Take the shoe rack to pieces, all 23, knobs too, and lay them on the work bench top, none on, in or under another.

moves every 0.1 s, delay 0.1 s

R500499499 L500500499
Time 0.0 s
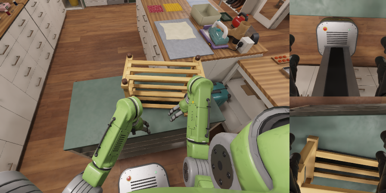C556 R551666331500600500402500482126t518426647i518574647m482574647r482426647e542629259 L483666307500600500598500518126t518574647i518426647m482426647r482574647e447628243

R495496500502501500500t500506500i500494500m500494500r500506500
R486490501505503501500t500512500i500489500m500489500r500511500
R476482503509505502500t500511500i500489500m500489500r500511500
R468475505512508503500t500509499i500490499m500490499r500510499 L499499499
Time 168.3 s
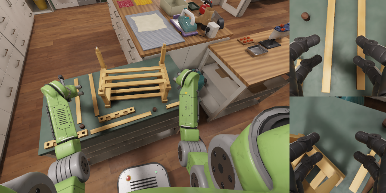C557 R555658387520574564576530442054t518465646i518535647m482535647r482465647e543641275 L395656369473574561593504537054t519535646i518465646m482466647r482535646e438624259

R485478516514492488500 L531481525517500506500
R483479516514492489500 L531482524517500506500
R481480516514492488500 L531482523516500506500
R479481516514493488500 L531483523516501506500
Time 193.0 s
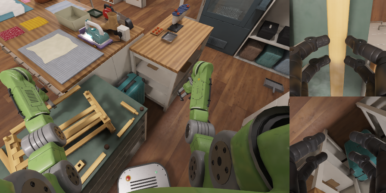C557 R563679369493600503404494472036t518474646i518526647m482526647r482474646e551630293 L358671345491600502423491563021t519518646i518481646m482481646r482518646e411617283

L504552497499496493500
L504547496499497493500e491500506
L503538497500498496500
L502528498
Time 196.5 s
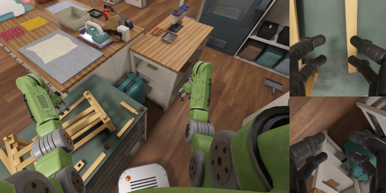C557 R563679369493600503404494472036t518474646i518526647m482526647r482474646e551630293 L377670346499600507429494570036t518526646i518474646m482473647r482526647e420620278

L539461501504508500500
L540462501503508501500
L541462501503509501500
L543465501503510502500
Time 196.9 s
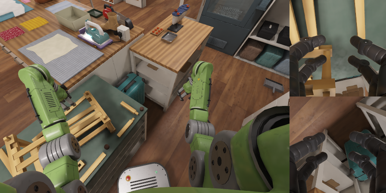C557 R563679369493600503404494472036t518474646i518526647m482526647r482474646e551630293 L394654347498599514438488578036t518526646i518474646m482473647r482526647e428618273

L545469502503510502500
L549475504503509502500
L552481505502509503500
L553490507500509503500
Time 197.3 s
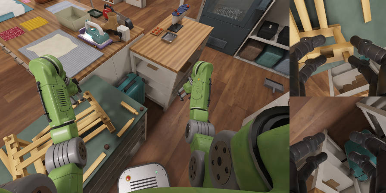C557 R563679370493600503404494472036t518474646i518526647m482526647r482474646e551630293 L414643349495598519450481585036t518526646i518474646m482473647r482526647e436615270

L553499509499508503500
L549504509499506502500
L541506508499504502500
L527505505500503501500
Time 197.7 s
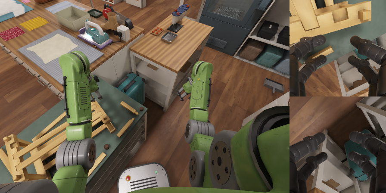C557 R563679370493600503404494472036t518474646i518526647m482526647r482474646e551630293 L436644353492598517460481590036t518526646i518474646m482473647r482526647e443616272

L511502501
hold
L499499498500500499500
hold
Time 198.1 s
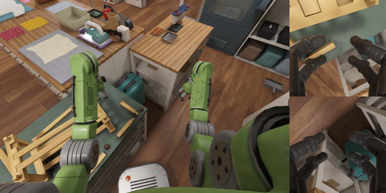C557 R563679370493600503404494472036t518474646i518526647m482526647r482474646e551630293 L438644353492598518460481590036t518526646i518474646m482473647r482526647e444616272

hold
B499501504
L499500499 B497504517
B494508535
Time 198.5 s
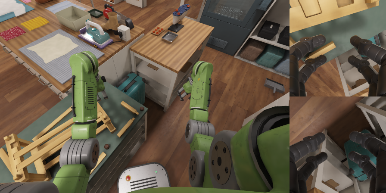C557 R563680369492600503404493472036t518474646i518526647m482526647r482474646e551630292 L437645353492598518460481590036t518526646i518474646m482473647r482526647e444616272

B491512551
L496499497 B489515561
B489516564
B490515561
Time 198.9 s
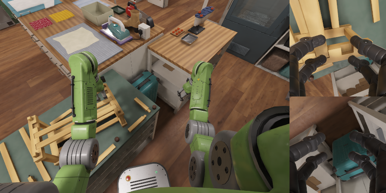C557 R563679369493600503404494472036t518474646i518526647m482526647r482474646e551630293 L437645353493598518460481590036t518526646i518474646m482473647r482526647e445616272

B491512551
B493508536
B497504518
B499503512
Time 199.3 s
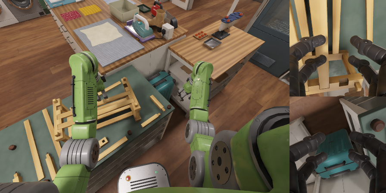C556 R564679370493600503404494472036t518474646i518526647m482526647r482474646e552630294 L438644354493598518460481590036t518526646i518474646m482473647r482526647e445616273

B498506522
B496511540
B495515554
B494517562
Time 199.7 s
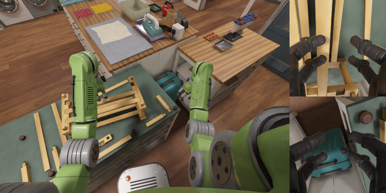C557 R562680369492600503404493472036t518474646i518526647m482526647r482474646e549630292 L437644353492598517460481590036t518526646i518474646m482473647r482526647e442616271

B494518564
B494516558
B495513547
B497508531
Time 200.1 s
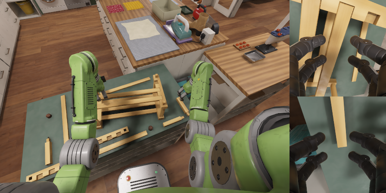C557 R564679370493600503404494472036t518474646i518526647m482526647r482474646e552630293 L438645353493598518460481590036t518526646i518474646m482473647r482526647e446616272

hold
hold
hold
hold
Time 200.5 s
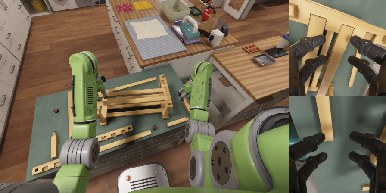C557 R563679369493600503404494472036t518474646i518526647m482526647r482474646e550630293 L437645353492598518460481590036t518526646i518474646m482473647r482526647e444616272

hold
hold
L510500500499502499500t500504500i500496500m500497500r500504500
L524501504497505499500t500506500i500494500m500495500r500506500
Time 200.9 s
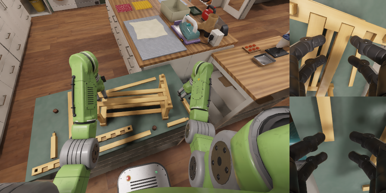C557 R563679370493600503404494472036t518474646i518526647m482526647r482474646e551630293 L441645354494598517462482591040t518528646i518472646m482472647r482528647e445616273

L539503509494509499500m500495500
L549504511492512498500
L554503512492512497500i500499500
L554503512493512497500
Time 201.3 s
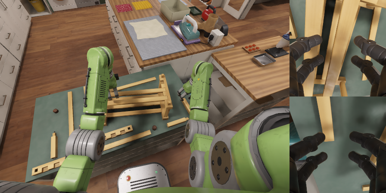C557 R563679369493600503404494472036t518474646i518526647m482526647r482474646e550630293 L458646358497600507475492597048t518532646i518468646m482468647r482532647e451611281

L552503511494512497500
L546505510496510498500
L529510506498506499500
L511512502500503499500
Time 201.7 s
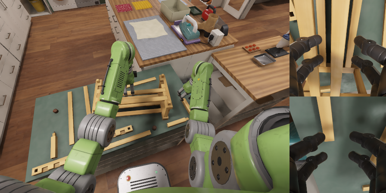C557 R563679369493600503404494472036t518474646i518526647m482526647r482474646e550630293 L477649362499600500489500599048t518532646i518468646m482468647r482532647e458607290

L501508499
hold
L498500498
hold
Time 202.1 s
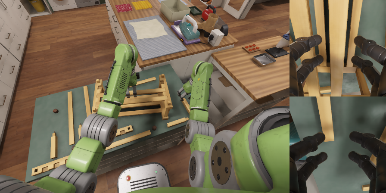C557 R563679369493600503404494472036t518474646i518526647m482526647r482474646e551630293 L478652362500600500490500599048t518532646i518468646m482468647r482532647e459609290

L499500499t500498500i500503500m500503500r500497500
L500504498t500492500i500508500m500508500r500491500
L500508497t500489500i500512500m500512500r500488500
L499510497t500489500i500512500m500512500r500488500
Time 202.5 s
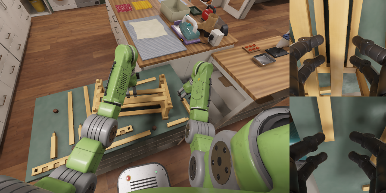C557 R563679369493600503404494472036t518474646i518526647m482526647r482474646e550630293 L478654362500600500490500599034t518525646i518475646m482475647r482525647e458611289

L499509498t500495500i500505500m500505500r500498500
Lt500495498i500508497m500508497r500491497
L499502499t500495498i500508497m500509497r500489496
Lt500492498i500511497m500511497r500486496
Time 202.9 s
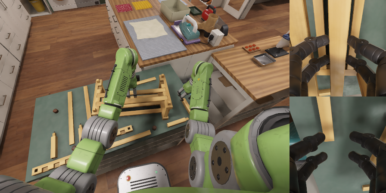C557 R563679369493600503404494472036t518474646i518526647m482526647r482474646e550630293 L478656362500600500490500599023t518520646i518480646m482480646r482519646e458612289

Lt500491498i500512497m500512496r500486496
Lt500491497i500513496m500514495r500485495
L499500498t500490497i500515495m500516495r500484495
Lt500489496i500516494m500517494r500483494
Li500517493m500518493r500482493
Lt500487495i500518493m500519493r500480492
Lt500486495i500519493m500520492r500479492
Lt500485494i500520492m500521491r500478491
Li500522491m500523491r500477490
Lt500484493i500523490m500524490r500475489
L499499498
L499495499t500482493i500525489m500526489r500473488
L499489499t500481492i500527488m500527488r500472487
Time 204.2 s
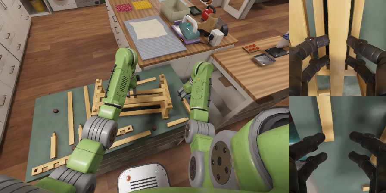C557 R563679369493600503404494472036t518474646i518526647m482526647r482474646e550630293 L478656362500600500490500599022t518519646i518481646m482481646r482519646e458612289

L500483499m500528487r500471487
L499483498t500480491i500529486m500530486r500470485
L499488498
Lt500478490i500531485m500532484r500468484
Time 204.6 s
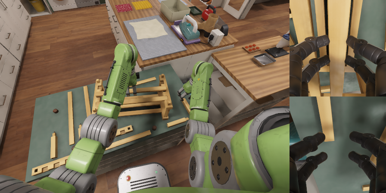C557 R563679369493600503404494472036t518474646i518526647m482526647r482474646e550630293 L478650362500600500490500599022t518519646i518481646m482481646r482519646e458609289

Lt500477490i500532484m500533483r500467483
Lt500477489i500533483m500534482r500466482
L499499499t500476489i500535482m500535482r500465482
Lt500475488i500536481m500536481r500464481
Li500537480m500537479r500463479
Lt500474487i500538479m500538479r500462479
Lt500473486i500538478m500539478r500461478
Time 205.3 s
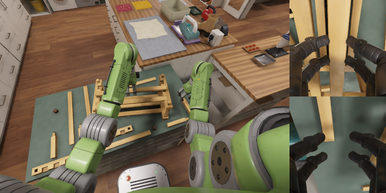C557 R563679369493600503404494472036t518474646i518526647m482526647r482474646e551630293 L478650362500600500490500599021t518518645i518481646m482481646r482518646e459608289

Lt500472485i500539477m500540477r500460476
Li500540476m500541476r500459476
hold
L492495498499501500500
L481490497499503500500
Re500501501 L468484496498505500500e486483498
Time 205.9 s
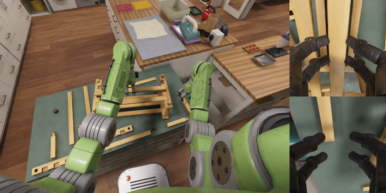C557 R563679369493600503404494472036t518474646i518526647m482526647r482474646e550630293 L474648361500600499492501600021t518518645i518481646m482481646r482518646e457607289

L457480495497506500500
L451478494497508500500
L449479493497509499500
L447480492497510499500t500471485i500541475m500542475r500459475
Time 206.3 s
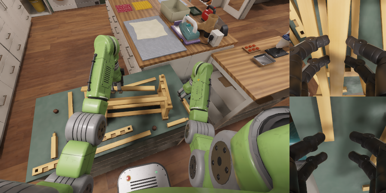C557 R563680369493600503404494472036t518474646i518526647m482526647r482474646e551631293 L455640359501600496503504600021t518518645i518481646m482481646r482518646e449599288

L447482491496511499500
L447486490497512498500
L447490489498513497500e478489500
L446495487498514497500e477497500
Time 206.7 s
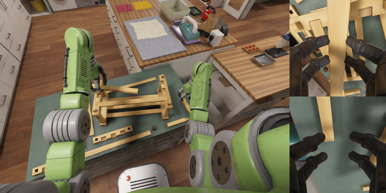C557 R563680369493600503404494472036t518474646i518526647m482526647r482474646e551631293 L433635356503600491520508598021t519518645i518481646m482481646r482518646e439591286

L447501485499515496500e477500498
L448509483500516495500e478503495
L450515481500517495500e478507494
L453521481501517496500e480511493
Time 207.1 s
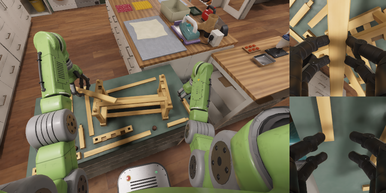C557 R563679369493600503404494472036t518474646i518526647m482526647r482474646e551631293 L408639348509599489546506589021t519518645i518481646m482481646r482518646e430592284

L456526481503517496500
L459530481503517496500
L461533481504516497500
L463536482504515498500
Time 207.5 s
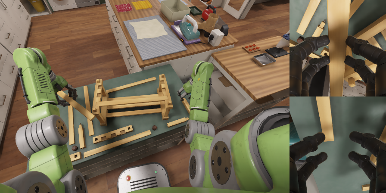C557 R563679369493600503404494472036t518474646i518526647m482526647r482474646e551631293 L391652341512599491566498575021t519518645i518481646m482481646r482518646e423598280

L465538482504515499500
L467539484505515500500
L468541485505515501500
L469542486505515502500
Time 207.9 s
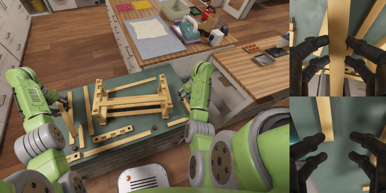C557 R563679369493600503404494472036t518474646i518526647m482526647r482474646e551631293 L376670335512599495581493558021t519518645i518481646m482481646r482518646e417606277

L470542487505515504500
L473542489505516506500
L476541491504516508500
L483537494503513507500
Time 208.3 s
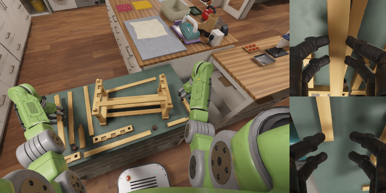C557 R563679369493600503404494472036t518474646i518526647m482526647r482474646e551631293 L366686331505600498592496540021t519518645i518481646m482481646r482518646e414614275

L493532498502508505500
L499525500502504503500
L501516500501501502500
L501507499
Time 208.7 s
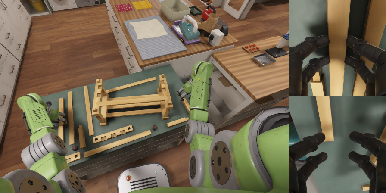C557 R563679369493600503404494472036t518474646i518526647m482526647r482474646e551631293 L364697330501600499595500533021t519518645i518481646m482481646r482518646e414619274

hold
hold
hold
hold
hold
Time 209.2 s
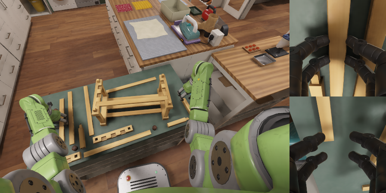C557 R563679369493600503404494472036t518474646i518526647m482526647r482474646e551631293 L364698330500600499594500533021t519518645i518481646m482481646r482518646e414619274

L501499500
L502499500
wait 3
Lt500485494i500523491m500523491r500477491
Lt500501500i500501500m500501500r500499500
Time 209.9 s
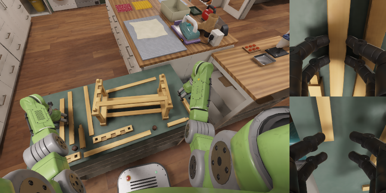C557 R563679369493600503404494472036t518474646i518526647m482526647r482474646e551631293 L364698331500600499594500533021t519518646i518481646m482481646r482518646e414619274

Li500499500m500499500r500501500
Lt500501500i500499500m500499500r500501500
Lt500501499i500499499m500499499r500501499
Lt500502500i500498500m500498500r500502500
